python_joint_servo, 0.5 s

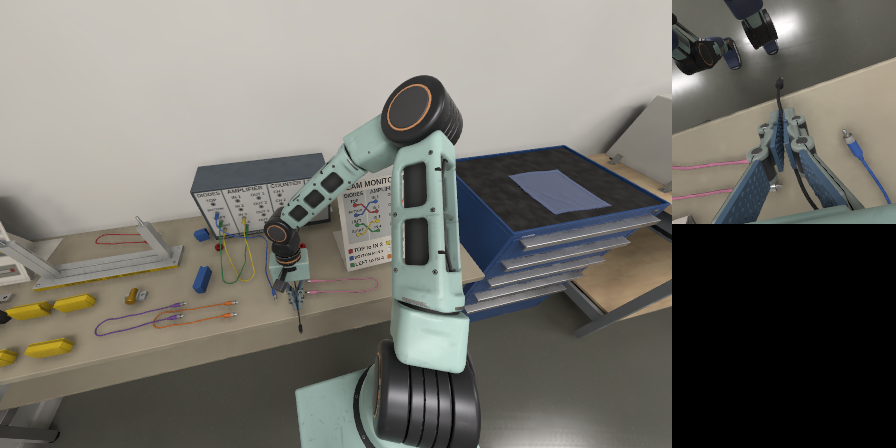R joints 24 50 53 124 -50 45 -110, 344 146 35, -19 2 -98, 10 99 0, 2. Torso joints 419. Base. Head -14 46. Camera -2 115 706, 67 -17 -72, -25 -97 0
arm.servo_j([0.412, 0.872, 0.928, 2.161, -0.870, 0.787, -1.923])
arm.gripper.move(0.002)
torso.move(0.419)
base.move(0.000, 0.000, 0.000)
head.move(-0.248, 0.800)

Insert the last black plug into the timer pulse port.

arm.servo_j([0.500, 0.812, 1.030, 2.043, -0.616, 0.916, -1.868])
arm.gripper.move(0.000)
head.move(-0.248, 0.799)
